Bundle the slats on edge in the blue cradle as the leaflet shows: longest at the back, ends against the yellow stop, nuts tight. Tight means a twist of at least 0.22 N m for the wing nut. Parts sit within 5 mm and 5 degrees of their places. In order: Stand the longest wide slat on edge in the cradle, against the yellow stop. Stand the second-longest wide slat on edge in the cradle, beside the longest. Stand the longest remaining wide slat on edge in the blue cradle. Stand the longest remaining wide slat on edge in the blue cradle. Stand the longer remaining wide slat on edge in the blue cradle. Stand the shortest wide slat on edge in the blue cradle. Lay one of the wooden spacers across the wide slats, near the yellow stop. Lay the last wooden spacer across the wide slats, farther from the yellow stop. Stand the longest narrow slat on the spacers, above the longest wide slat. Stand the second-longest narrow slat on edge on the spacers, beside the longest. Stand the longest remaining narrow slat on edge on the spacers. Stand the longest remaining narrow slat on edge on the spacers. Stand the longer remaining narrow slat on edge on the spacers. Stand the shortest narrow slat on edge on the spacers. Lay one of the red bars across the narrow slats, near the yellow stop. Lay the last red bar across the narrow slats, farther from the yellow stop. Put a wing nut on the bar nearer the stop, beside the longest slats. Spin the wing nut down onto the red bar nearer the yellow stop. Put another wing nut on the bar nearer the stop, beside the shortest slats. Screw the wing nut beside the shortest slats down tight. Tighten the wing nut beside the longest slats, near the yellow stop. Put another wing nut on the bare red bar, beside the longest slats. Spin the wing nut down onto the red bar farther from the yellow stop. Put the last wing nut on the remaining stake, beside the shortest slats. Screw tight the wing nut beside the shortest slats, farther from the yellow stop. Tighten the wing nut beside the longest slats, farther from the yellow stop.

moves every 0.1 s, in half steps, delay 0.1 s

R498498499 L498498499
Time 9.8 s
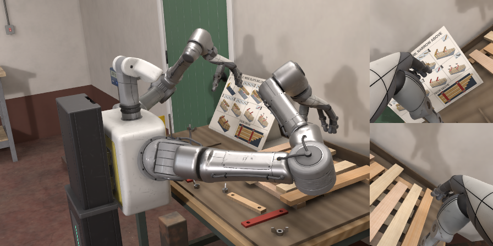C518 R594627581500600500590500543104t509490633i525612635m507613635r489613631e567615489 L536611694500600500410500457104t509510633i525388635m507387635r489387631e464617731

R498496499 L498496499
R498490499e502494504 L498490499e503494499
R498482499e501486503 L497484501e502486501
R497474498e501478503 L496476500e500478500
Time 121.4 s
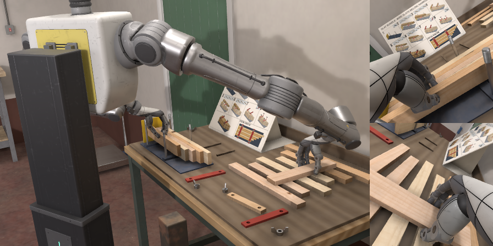C518 R598670609491599496458500591054t513516634i525586636m506586635r488587632e559584540 L462659697530596500412527461013t516463634i525434635m507435635r488436631e336611681

L496504502509500485500t498471488
L501502506t498471488
Lt498470488
Lt498470488
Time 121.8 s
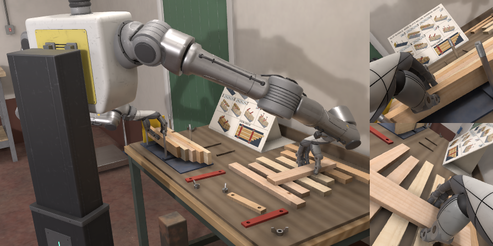C518 R598670609491599496458500591054t513516634i525586636m506586636r488587632e559584541 L462660696537593504414536462013t516463634i525434635m507435635r488436631e335614676

Lt498470488
Rt500501500i500498500m500498500r500498500 Lt498476491i498516494m499507497r501503499
Rt501505500i500495500m500495500r500495500 Lt499491497i499506498m500503499r500501500
R498500499i500495500m500494500r500495500 L501498506t500501500i500499500m500499500r500499500
Ri500495500m500494500r500494500
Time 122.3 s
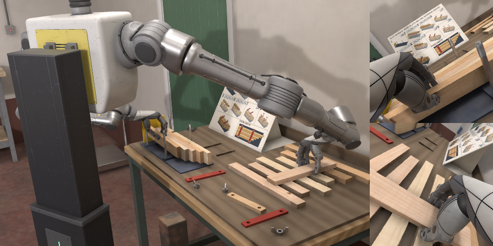C518 R598671609491599496458500591049t513518634i525583636m506583636r489584632e559584541 L462660696537593504415536462014t516464634i525434636m507435635r489435631e335614675

R498498499t500503500i500498500m500498500r500494500 L500496504i500499500m500499500r500499500
R498498499t501517497i499491498m500495498r500496499 Lt500499500m500499500r500499500
Rt503530493i499485497m500492498r500496499 L497494501t500500499i500497500m500497500r500497500
Rt503536490i498482496m500491497r500494499 L495486497t499504499i500494500m500493500r500493500e496490510
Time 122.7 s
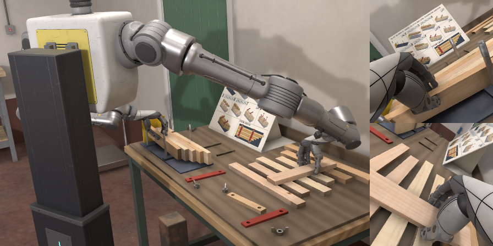C518 R598671609491599495458500591045t513519634i525580635m506581635r488580632e559584540 L462660697538592504415537462019t516468634i525432636m507433635r488434631e335614675

R497494501t503536490i498481496m500489497r500495499 L493470496t499509499i500491500m500491500r500490500
R496472500t503535490 L494444499t498512500i500490500m500489500r500488500
R493448500500502500500t503535490r500494499 L498420499t498511501i500489500m500489500r500488500
R476434511508508498500t503535490r500495499 L520408491493496507500t498510501i500489500m500489500r500489500
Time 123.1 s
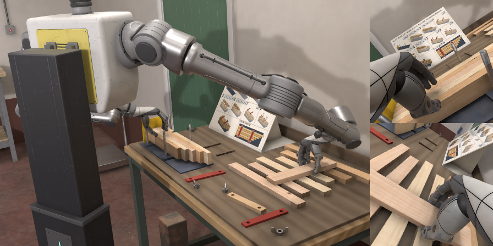C518 R598667609491599495458500591044t514520634i524580635m506580635r488580632e560581537 L462651697538592505415537462039t514477634i525422636m507422635r488422631e333609680

R453436527515516498500t503535489i499481495 L549410481487492518500i500493500
R426438543525526497500t503535489 L579428471479488530500
R406440557534534495500t503535489 L599446465475484536500e674474584
R391440562538540495500t503535490 L609454462472482541500
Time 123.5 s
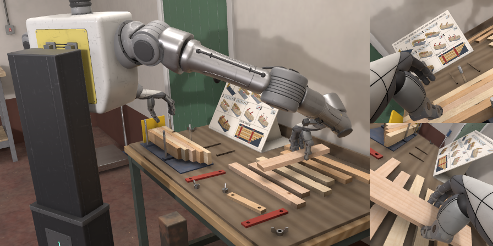C518 R587655616494599509471490595044t514520634i525580635m506580635r488580631e557574521 L473636692525597496414520453056t513485634i525413636m507413635r488413631e357603697

R385440563540542496500t503535490 L609454462472482541500
R382442565543542496500t503535490 L608454463472482541500
R381446567545542492500t503535489 L608456463474480542500
R381452570546544494500t503535489e476550497 L608458463474480542500
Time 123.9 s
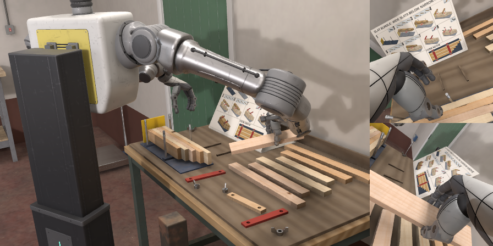C518 R565643631505593536498464593044t514520634i525580635m506580635r488580631e551575510 L495627684497597476421483441056t513485634i525413636m507413635r488413631e397595703

R380456572548546495500t503535489 L605458464473482540500
R380462572549548493500t503535489 L594464466476484535500e643428467
R380468569547548492500t503535490e408674553 L579468471480486528500e617416474
R387472564544546494500t503535490e384678569 L553476479487490520500e582420485
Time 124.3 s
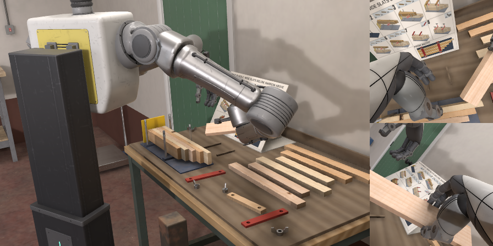C518 R543634646525576559524436572044t514520634i525580635m506580635r488580631e540599516 L516620676475586457438451439056t513485634i525413636m507413635r488413631e428579697

R398474559539542494500t503535490e376654578 L532482487493494512500e552438492
R419478546529532495500t503535489 L515490495e526464495
R447486533519520495500t503535490 L504494500498498499500
R473494516510508499500t503535490
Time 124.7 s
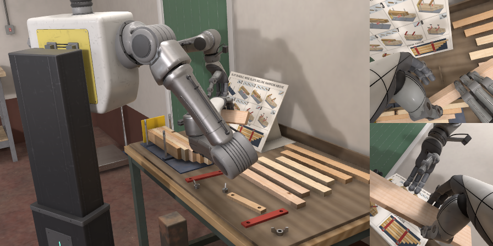C518 R525629657545559567538420546044t514520634i525580635m506580635r488580631e519623530 L522616673469581451445443440056t513485634i525413636m507413635r488413631e435571696

R490498505504502500500t503535490
Rt503535490
Rt503535490
Rt503535490
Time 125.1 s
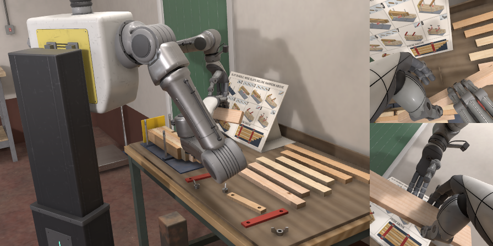C518 R524629659547557567539418543044t514520634i525580635m506580635r488580631e517625531 L523616673470581451445443440056t513485634i525413636m507413635r488413631e435571696

Rt503535490
Rt503535490r501495499 L494498501
Rt502535490 L494498501
Rt502535490
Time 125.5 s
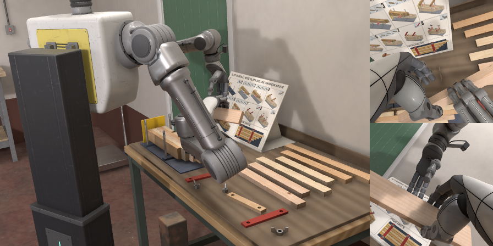C518 R523629659547557567538418543044t514520634i525580635m506580635r489580631e517624531 L522617674470581451445443440056t513485634i525413636m507413635r488413631e434571696

R496498500t502535490r500495499
Rt502535490
Rt503535490
Rt503535490 L492508495t501494500i500503500m500503500r500503500
Rt503535490 L484526488500502500500t502491500i500507500m500507500r500506500
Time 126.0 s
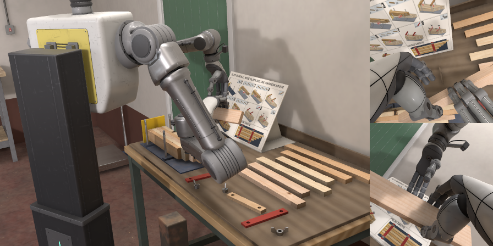C518 R523629659547557567538418543044t514520634i525580635m507580635r489580631e517625531 L522617673470582451444443440055t513484634i525414636m507414635r488414631e434572696

Rt503535490 L480540483498502499500t502488500i500510500m500510500r500510500
Rt503535490 L481538481t502488500i500511500m500511500r500511500
Rt503535490 L485526486t502489500i500511500m500511500r500511500
Rt503535490 L491512492t502489500i500511500m500511500r500511500
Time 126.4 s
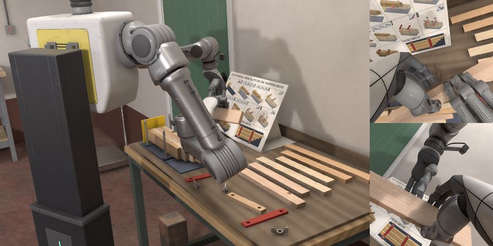C518 R523629659547557567538418543044t514520634i525580635m507580635r489580631e517625531 L519625670470581450444443440028t515470635i525426636m507426636r488426631e431577696

Rt503535490 Lt501497500i500506500r500510500
Rt503535490 Lt501497500i500506500m500506500r500505500
Rt503535490 Lt500496498i499503499m500501499r500505500
Rt503535490 Lt502481494i498510497m499503498r500502499
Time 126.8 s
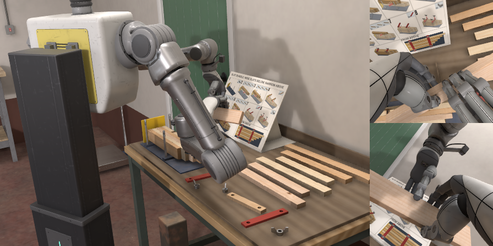C518 R523629659547557567538418543044t514520634i525580635m507580635r489580631e517625531 L519625670470581450444443441016t516465634i525434636m507434635r488435632e431578696

Rt503535490 Lt503470488i498515494m499506497r500504499
Rt503535490 Lt504467486i498517493m499508497r500505498
Rt503535490 Lt504468486i498518493m500509497
Rt503535490 Lt503468486
Rt503535490 Lt503468486
Rt503535490 Lt503469486
Rt503535490 Lt503470487i497517493
Rt503535490 Lt503471488i498516494
Rt503535490 Lt502472488i498516494m500508497
Rt503535490 Lt502472488m500507497
Rt503535490 Lt502473489i497515494
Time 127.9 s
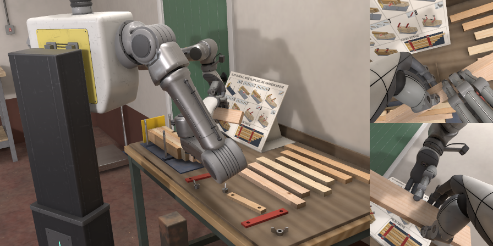C518 R523629659547557567539418543044t514520634i525580635m507580635r489580631e517625531 L519625670470581450444443441013t516463634i525435635m507434635r488435631e431578696

Rt503535490 L498498499t502474489r501504498
Rt503535490 Lt502474489
Rt503535490 Lt502473489
Rt503535490 Lt502472488m499507497r500504499
Rt503535490 Lt502471488i499516494
Rt502529493i499485497m499492498r500496499 Lt502471488
Rt500511498i500494499m500497499r500498500 Lt502471488m500508497
R497496498t500499500i500501500m500501500r500501500 Lt502471488r500505498
R495496497 Lt502472488i497515494m500507497
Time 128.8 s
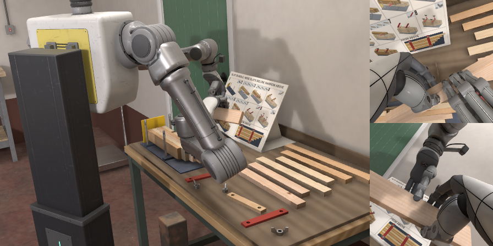C518 R523629659547557567539418543045t513519634i525580635m506581635r489581632e517625531 L519625670470581450444443441013t516463634i526435635m507434635r489434631e431578695

R495496497i500501500m500501500r500501500 L497496498t502473489
R495496497t500500499i500501500m500501500r500501500 Lt502473489
R493494496t500498500i500502500m500503500r500503500 Lt502472489r500504499
R490486482t499494500i500506500m500506500r500506500 Lt502472488
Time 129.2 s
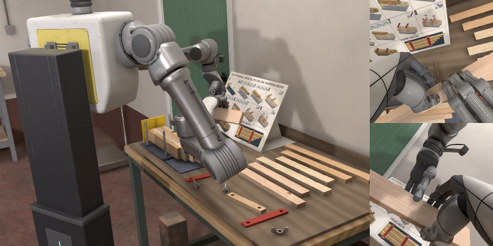C518 R523628658547557567539418543049t513517634i525582635m506582635r489582632e517625531 L519625670470581450444443441013t516463634i524435635m507434635r489435631e431578695

R487476464499500502500t499496500m500505500r500505500 Lt502472488i498516494
R502476444491502506500t500499500i500503500m500502500 L484492511t502472488
R520482430484506514500e512470446 L465486526t502471488m499508497r500505498
R542490418474510524500t500502500e527454437 L448486538502502497500t502471488i498517494
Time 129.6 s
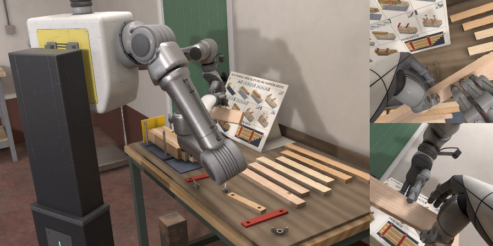C518 R523625650545562564542421546058t512513634i525587635m506587635r489587632e517621521 L517624671470581450444443440013t516463634i524434635m507434635r489435631e428578698

R558496407465512530500e542436432 L439488542504504493500t502471488
R566498397460512534500e555418431 L420496542510510487500t501472488r500504499
R564500396461512532500e559406435 L404506537517514480500t501472489
R544502417468510525500e547420451 L413508526516514482500t501473489i499517494m500507497
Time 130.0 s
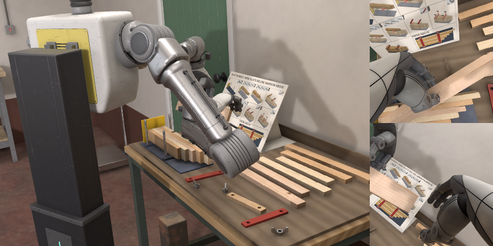C518 R535625629532584544561446558056t513515634i525587635m506587635r489588632e528604506 L503624680474586457437451440013t516463634i524434636m506434635r489435631e409581707

R523506444479508515500e528446470 L438504516511510486500t501473489i499516494
R515510457486508510500e515462479 L454506514506508490500t500474490
R514510462489506507500e523454481 L459506512506508490500t500475490i497514494
R512510465488504509500e558416494 L458506511508508491500t500476491i497514495
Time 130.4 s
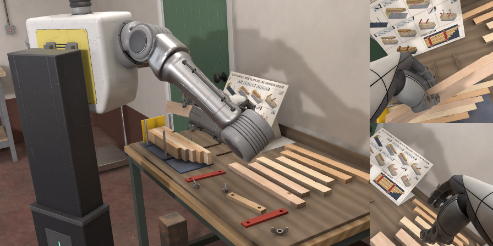C518 R540627617524592530569462562056t513515634i525587635m506587635r489588632e532592499 L491625684481592466428463441013t516463634i526435636m506434635r489435631e395584710

R512512462488502509500e608350520 L454504514509508489500t500476491i498513495m500506498
R512526435484506514500e594330511 L426510525513512482500t500474489i498515494m500507497
R512542404479508518500e538360481 L396516534520516475500t500473489
R498556390479508518500e497406463 L380516534522518472500t500473489
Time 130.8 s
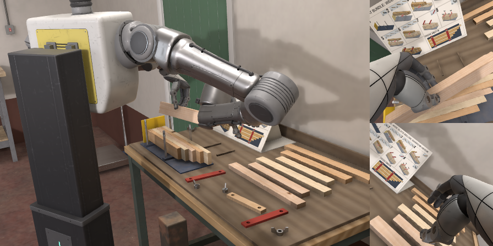C518 R544632605516597520574475563056t513515634i525587635m506587635r489588632e547563499 L480628689489596476420477444013t516463634i524434635m506434635r489435631e374586710

R485564392482506514500 L386514528520518475500t501471488i498517494r500505498
R480572396483504513500 L415512523514514481500t501470487i498518493m500508497
R480578400485504512500 L449510518510510487500t501470487
R481576406486504510500e477490472 L476506511504504493500t500470487
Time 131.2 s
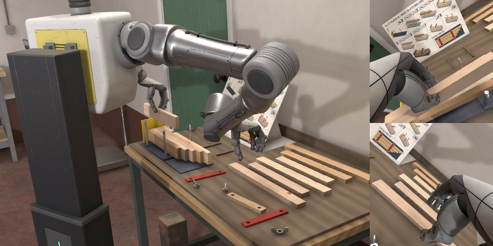C518 R540646583507600507578490562056t513515634i525587635m506587635r489588632e542554491 L460630695503599490412498452012t516463634i524434635m507435635r488436631e348587706

R480572410489504510500e478498479 Lt500471487
R485560434491502506500 Lt500471488
R488546462495500504500 L497498498t500472488i499517493
R492526486 Lt500472489
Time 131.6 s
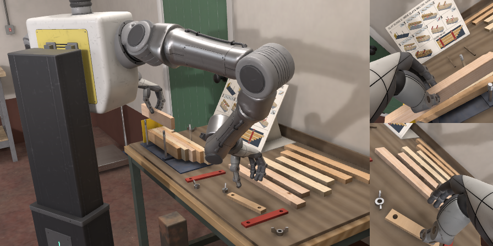C518 R537661567501600501579499561056t513515634i525587635m506587635r489588632e538555487 L458631696505599491412500453012t516463634i524434635m507435635r488436631e345586705

Lt499473489i499516494m500507497
Lt499473489r500504498
Lt499474489i498514495
Lt499474490m499506497
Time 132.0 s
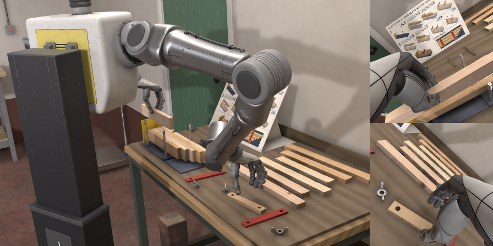C518 R536663566500600500579500561056t513515634i525587635m506587635r489588632e538557487 L458631696505599491412500453013t516463634i526435635m507435635r488435631e345586705

Lt499475490r500504499
R499498497 Lt499475490r500503499
Lt499474490
Lt499473489i497515494m500507497r500504498
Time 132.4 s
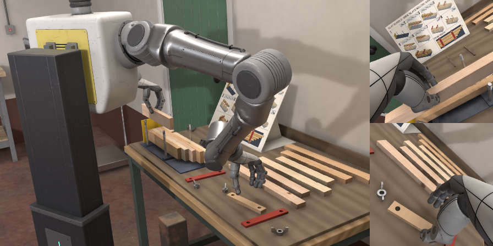C518 R536663566500600500579500561056t513515634i525587635m506587635r489588632e538556487 L458631696505599491412500453013t516463634i525435635m506434635r488435631e345586705

Lt499472488
Lt499473488i498516494
Lt499471488i498517494
Ri499501500 Lt499471487m500508497
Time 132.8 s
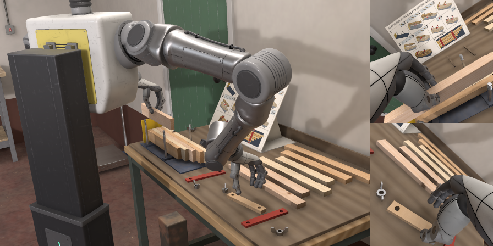C518 R537663566500600500579500561056t513515634i525587635m506587635r489588632e538556487 L458631696505599491412500453013t516463634i525434635m507434635r488435630e345586705

R498498499t499495501i498506501m499491497r500495499 Lt499471488
Rt498486501i495516501m499472481r499478489 Lt499471488i498517493
Rt497479500i494518500m500463460r500458466 Lt499471488m499508497
Rt497480499i493518498m501471455r500463449 Lt499471488
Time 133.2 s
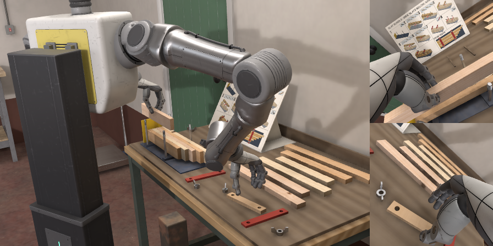C518 R537663566500600500579500561060t511506635i522598637m505567624r488573625e538556487 L458631696505599491412500453013t516463634i525435635m507434635r488435630e345586705

Rt498488498m501488465r502480456 Lt499471488
Rm501499485r501495476 Lt499471488
Rm500500493r501498492 Lt499471488
Rr500500495 Lt499471488
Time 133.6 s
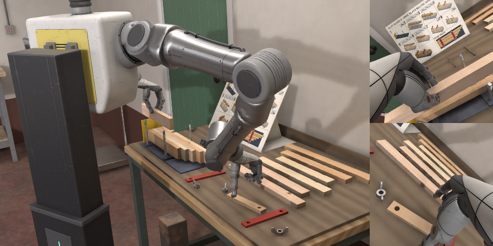C518 R537663566500600500579500561074t509490633i516612634m507548583r489543576e538556487 L458631696505599491412500453012t516463634i525435635m506434635r488435630e345586705

Rr500501496 Lt499471488
Lt499472488i498516494m500507497
Lt498472488r500503499
Lt498473489
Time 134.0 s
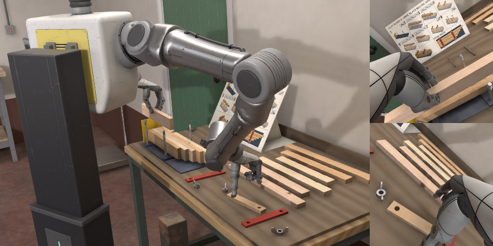C518 R537663566500600500579500561073t509490633i516612634m506547581r489543572e538556487 L458631696505599491412500453013t516463634i525435635m507434635r488435630e345586705

Lt498473489i497515494
Lt498473489
Lt498473489
Lt498473489i498516494
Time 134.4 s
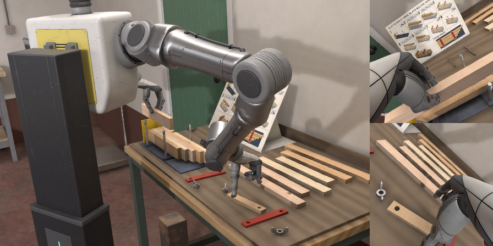C518 R537663566500600500579500561073t509490633i516612634m506547580r489543571e538556487 L458631696505599491412500453013t516463634i524434635m507434635r488435631e345586705

Lt498472489
Lt498472488
Lt498472489
Lt498473489
Lt498473489
Lt498473489
Lt497473489
Lt497473489
Lt497472488
Lt497472488
Lt497473489
Lt497472488
Lt497472488
Lt497472488
Lt497472488
Lt497472488
Lt497472488
Lt497472488
Lt497472488
Rt501506501i500493501 L497504501498502499500t496472488
R498502499t501509501i500490501 L498520503497506498500t496472488
R497504501t502511501i500488501 L498536503497506498500t496472488
R496506500t502511500i500490500 L496546502497504498500t496472488
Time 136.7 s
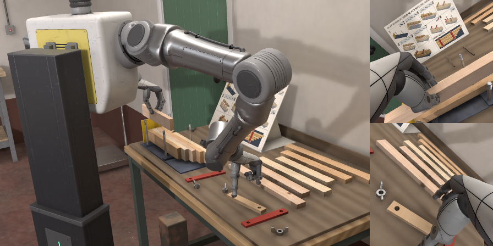C518 R537664566500600500579500561062t510497634i516603635m506547580r489543571e538557487 L458634697505599490411500455013t516463634i524434635m507434635r488435631e345587704

R497508498t502510500i500489500 L497552501t496472488e497520486
R497510498t502510500i500489500 L496554500t496472488
R497512501t502510500i500489500 L492548497t496472488
R497512501t502510500i500489500 L489538495t496472488
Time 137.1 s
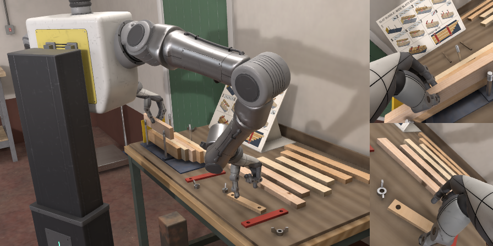C518 R536666566500600500579500561043t512509634i516590636m506547580r489543571e537559486 L458645697506599488410500456013t516463634i524434635m507434635r488435631e344592701

R497508501t502510500i500489500 L489530495t496472488
R496506500t501509500i500490500 L492528497t496472488
R496506500t501508500i500495500 L496530500t496473488
R498504499500502500500t501507500i500496500 L500532504t496473488
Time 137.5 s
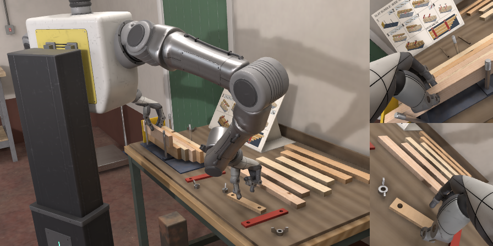C518 R536668566500600500579500561025t514521634i516577636m506547580r489543571e536562486 L457652696506599488410500456013t516463634i524434635m507434635r488435631e343596698

R498508499t500504499i501491498m500500499r500500499 L499530509t495472488
R498522499t500498500i500498500m501500500r500501500 L499522509t496472488i498517493m499508497
R498530499t500500501m501500500r500501500 L497514505503500495500t496471487i498518493r501504499
R498528499t500507499i500495499m500500499r500500499 L494506501511500483500t496470487
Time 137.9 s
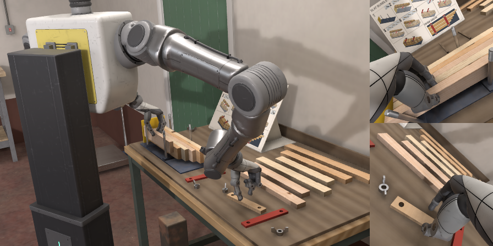C518 R536671566500600500580500560019t514524634i517572635m507547580r489544571e534566486 L457658698506599488410500456012t516463634i524435635m506435635r488435630e342598696

R498518499t502520495i502482494m500500497r500500497e501514506 L493504500515500472500t496470487
Rt500501500i499502500m499500500r500499500e502506504 L493504500517500468500t496469487
L493506500517500468500t496470487i498517493
Rt499495501i499508502 L493508500517498468500t495471488r500505498
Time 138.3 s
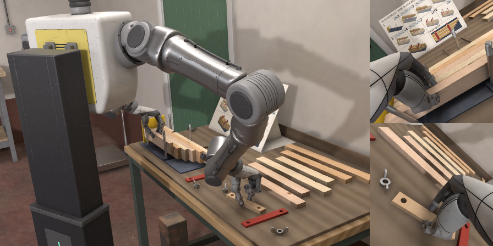C518 R536675566500600500580500560012t515530633i517570634m507547579r489543570e534568486 L456659698523597498412520458012t516463633i525434636m506435635r489435631e334606684

Rm500500501 L493508500514498473500t495472488
Rt500499500i500501500 Lt495471488
Ri500499500 L501502506504500493500t495471488
Lt495471488
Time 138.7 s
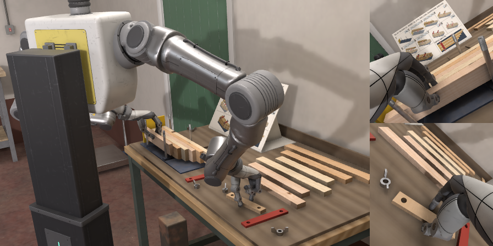C518 R536675565500600500580500560019t515526634i516575636m507547580r489543571e534568486 L456660697536593505416535459013t516463633i525434636m506434636r489434631e330612674

Lt495471488
Lt495471488m500509496
Lt495471488
R501500503 Lt495471488
Lt495471488
Lt495471488
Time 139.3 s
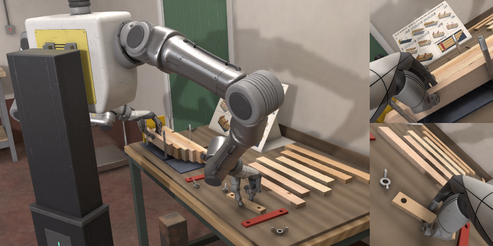C518 R536675566500600500580500560018t515526634i516575636m507547580r489543571e534568486 L456660698536593505416535459013t516463633i525434636m507434636r489434631e330612674

Lt495471488
Lt495471488
Rt500501500i500497500 Lt496477491i498515494m500507496r500505498
R499500502t501505500i500494500 Lt498491497i499506498m500503499r500502499
R499502502i500494500 Lt500501500i500499500m500499500r500499500
Rt501505500i500493500 L502498504
Rt500499500i501493500 Li500499500m500499500r500499500
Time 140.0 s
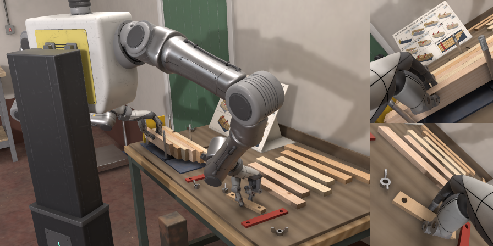C518 R536675566500600500580500560012t515530634i516569636m507547580r489543571e534569486 L456660698537593505416536459017t516466634i525432636m507433636r489433631e330612674

Rt500504499i501494498 Lt500499500i500499500m500499500r500499500
Rt501511497i502490496m500500497r500501497 L497494501t500500499i500497500m500497500r500497500
Rt502517495i502487495r500500497 L496480500t499505500i500494500m500493500r500494500
R498498499t502516496m500500496r500500497 L494460499t498510500i500492500m500491500r500491500
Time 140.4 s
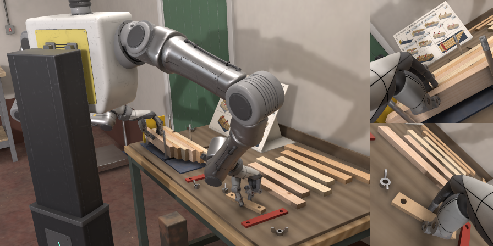C518 R536675566500600500580500560011t515530634i517567635m507547578r489544569e534569486 L456658698537593506416536459022t516467633i525429636m507430636r489430631e330612674

R498496499t501515496m500500497r500500497 L491424499t498511501i500492500m500491500r500491500e484454544
R498490499t501515496m500500497r500500497 L487392506499502502500t499507501e481426568
R500470504500498500500t501515496m500500497r500500497 L464384527496508510500t500502500e467378590
R502450513t501515496m500500497r500501497 L436398550494516517500r500499500
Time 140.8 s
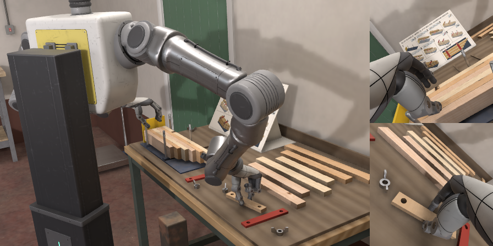C518 R537673566500600500580500561011t515530634i517567635m507547574r489543565e535566487 L453639700535594504414534461040t514478634i525422636m507421636r489422631e325597686

R513440548500492500500t501515496m500500497r500501497 L416408568493520522500i499500500
R527440585500484500500t501515496m500500497r500501497e551480546 L410416573493520522500
R535442602500482500500t501515496m500500497e557488559 L412420573493518522500
R535446602500482500500t501515496m500500497r500501498e553492559 L416422570493518522500
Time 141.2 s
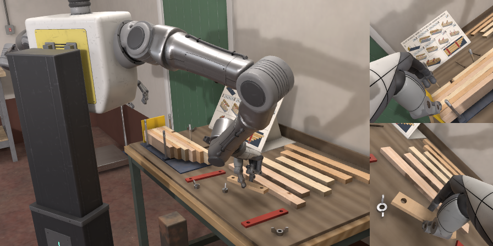C518 R541661581500600500574500567011t515530634i517567635m507547571r489545562e544561494 L435623714520598497406519472039t514477634i525422636m507421636r489421631e316555700

R535448599500482500500 L420424568493516522500
R532448596500482500500t502515496m500501498r500502499 L423428563495514520500
R530446599500482500500t502515496 L428434554494514517500
R526444610502480501500 L444448541496512514500
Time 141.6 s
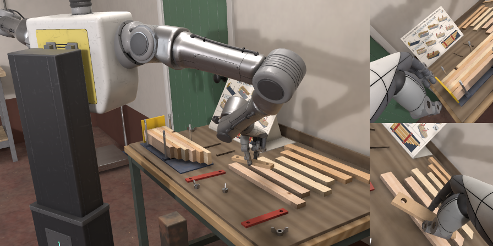C518 R549651602500600499565501576011t515531634i517567635m507548568r489546560e553561506 L419609727506599492402505482039t514477634i524422636m507421636r489421631e315526698

R519444620503478499500e543508579 L463462529496510510500
R507446625501474498500e542514587 L482482514
R491452624501472498500 L492494505498502503500
R471458623502472501500
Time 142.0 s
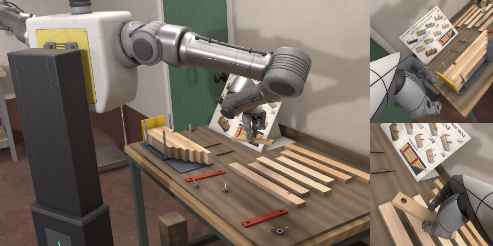C518 R550640628500600499550501587011t515531634i517567635m507548568r489547560e561564524 L414604731502599490401500487039t514477634i524422636m507421636r489421631e314523697

R454464620502470501500
R437474614500468500500
R421482609501468498500
R408490598503470499500e499546615
